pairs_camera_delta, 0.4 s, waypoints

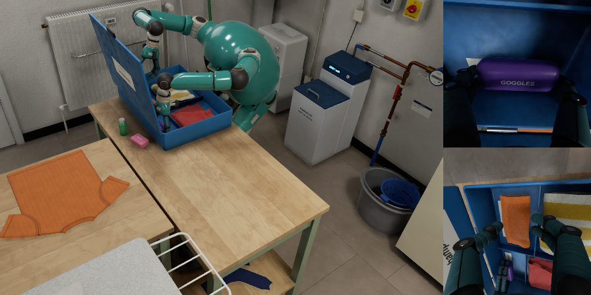R -374 -361 1951, -29 83 47, 77 -9 63, 47, tips 0 -33 146, 12 31 147, -12 31 147. L -274 -83 1761, -18 81 56, 56 55 -62, 126, tips 0 75 145, 12 -69 146, -12 -69 146. Base. Camera 1925, 4 -76 -64

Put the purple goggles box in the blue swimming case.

R: position x=+0 y=+0 z=+0 grip=+1 thumb thumb_x=+0 thumb_y=+0 thumb_z=+0 middle middle_x=+0 middle_y=+0 middle_z=+0 | L: position x=+0 y=+6 z=+6 rotation rx=+0.3 ry=+0.4 rz=+0.6 grip=-15 thumb thumb_x=+0 thumb_y=-24 thumb_z=+7 index index_x=+0 index_y=+21 index_z=+4 middle middle_x=+0 middle_y=+20 middle_z=+4 | base forward=+0 left=+0 turn_left=+0.0
